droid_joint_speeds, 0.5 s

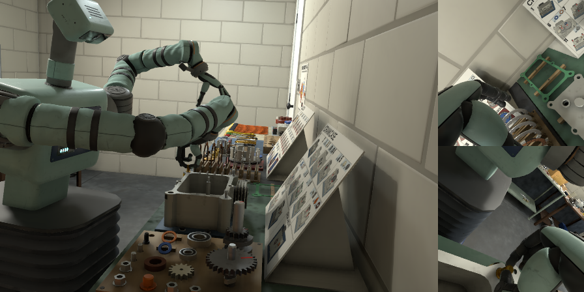R joints 99 0 -59 59 154 -120 -43, 363 174 963, 0 0 -100, -97 26 0, 1, tips 15 26 90, 16 44 91, 5 37 60. L joints 88 136 -56 128 130 -79 54, 353 424 1132, 0 0 -100, -99 -16 0, 81, tips 13 10 103, 18 -89 104, 3 -90 105. Torso joints 201. Camera 741 -872 1241, -26 95 -18, 96 28 6

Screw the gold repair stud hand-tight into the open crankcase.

[-0.17, 0.57, -0.15, 1.13, -1.38, 1.49, 1.69, 1.00, 0.000, 0.003, 0.000, 0.000, -0.003, -0.001, 0.000, 0.000, -0.006, 0.00, 0.00, 0.00, 0.00, 0.00, 0.00, 0.00, 0.00, 0.000, 0.000, 0.000, 0.000, 0.000, 0.000, 0.000, 0.000, 0.000, 0.000]
